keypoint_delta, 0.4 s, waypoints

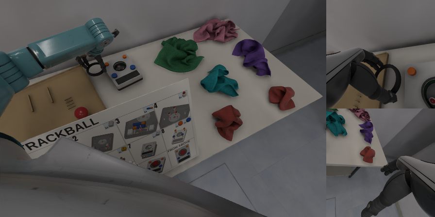R 499 380 105, 0 100 0, 34 0 94, 96, tips 15 -12 123, 21 106 124, 4 106 125. L -302 497 497, -2 100 0, 95 2 -32, 74, tips 15 -1 125, 24 -90 126, 6 -90 125. Base. Head 20 60. Camera 569, 0 87 50, 100 0 0

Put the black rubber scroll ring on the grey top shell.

R500500500500501500500501500 L585503537479499488525500517t500489500i500505501m500505500 B500500500 E500500
